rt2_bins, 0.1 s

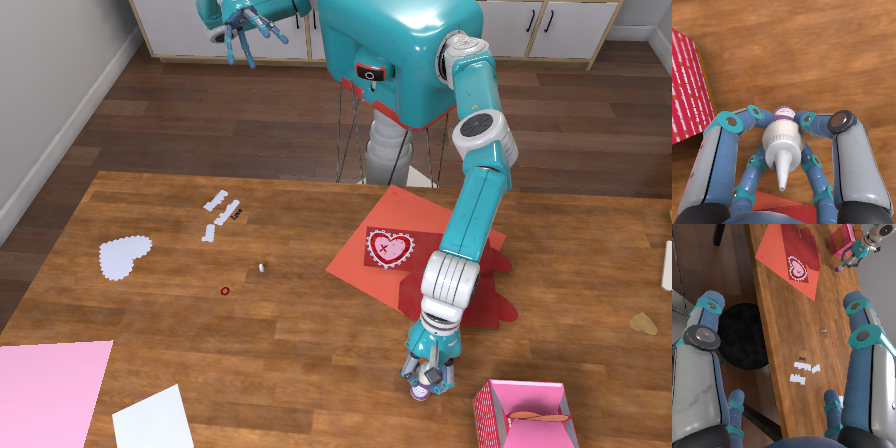R 413 -67 275, 4 78 -62, 100 -2 4, 126, tips 0 -73 123, 72 0 123, 0 72 123, -72 0 123. L 604 679 74, 28 21 -94, 95 -20 24, 30, tips 0 22 123, 22 0 123, 0 -22 123, -21 0 123. Camera 858 776 811, -37 -48 -79, -77 64 -3

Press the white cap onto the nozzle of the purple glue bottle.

0 128 128 128 128 128 128 0 128 128 128 128 128 128 128 128 128 128 128 128 124 126 132 124 133 128 224 128 128 128 128 128 128 128 128 128 128 128 128
